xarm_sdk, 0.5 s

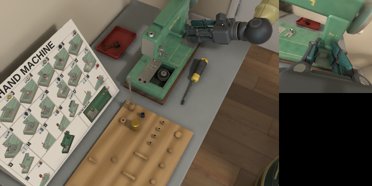R 776 -225 84, 89 -21 -41, -23 -97 0, 36. Base. Camera 727 605 840, 17 -54 -82, -96 -29 -1
arm.set_servo_cartesian([776.2, -225.1, 84.2, -179.8, -65.7, -13.3])
arm.set_gripper_position(271)
base.move(0.0, 0.0, 0.0)

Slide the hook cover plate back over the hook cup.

arm.set_servo_cartesian([775.6, -223.0, 91.1, -179.8, -65.7, -13.3])
arm.set_gripper_position(115)
base.move(0.1, 0.0, 0.0)
